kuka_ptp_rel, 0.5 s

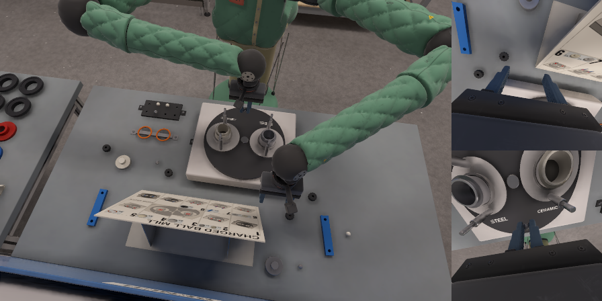R joints 102 19 -97 115 -81 83 -93, 590 112 152, -1 0 -100, 14 -99 0, 12. L joints 110 44 -116 94 94 -72 56, 877 281 131, 17 3 -99, 14 -99 0, 68. Torso joints 574. Base. Camera 1129 196 903, -43 -12 -89, -28 96 0

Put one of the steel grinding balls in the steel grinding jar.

R: PTP_REL {A1 -0.64, A2 -8.98, A3 1.08, A4 -14.61, A5 1.19, A6 1.56, A7 -5.47}
R: GRIP(0.0)
L: PTP_REL {A1 -5.37, A2 -1.52, A3 0.63, A4 -14.99, A5 1.63, A6 2.24, A7 -12.91}
